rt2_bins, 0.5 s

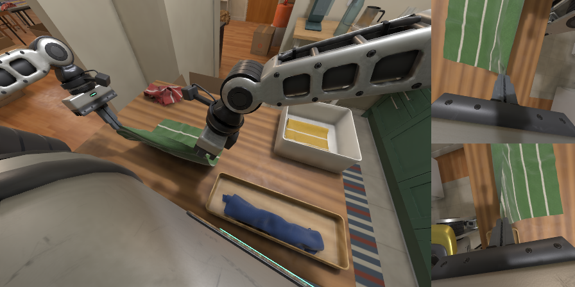R 265 163 1020, -14 35 -93, 98 16 -8, 2. L 232 477 991, -4 -32 -95, -99 -10 8, 2. Base. Head 29 54. Camera 104 35 1339, 51 28 -81, 48 -88 0

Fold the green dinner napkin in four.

0 158 128 118 129 135 130 253 152 127 118 127 136 124 255 128 128 128 128 128
